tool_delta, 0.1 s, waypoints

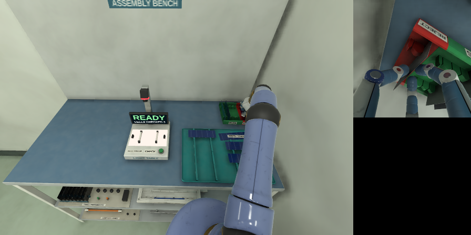R 422 682 718, 7 90 43, -100 4 7, 13, tips 0 -15 146, 13 7 146, -13 7 147. Base. Head 0 46. Camera 738, 0 72 70, 100 0 0

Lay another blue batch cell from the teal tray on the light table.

R489501474500499500501t500500500i500500500m499500499 B500500500 E496497
